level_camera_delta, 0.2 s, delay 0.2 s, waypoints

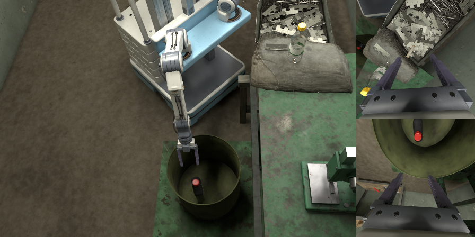R -189 1489 583, 1 87 -50, 100 0 2, 70. L 427 1011 1221, 0 100 0, 76 0 65, 80. Camera 1995, -14 86 49, 99 16 0

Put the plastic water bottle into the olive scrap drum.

R500463500500499500500 L500500500
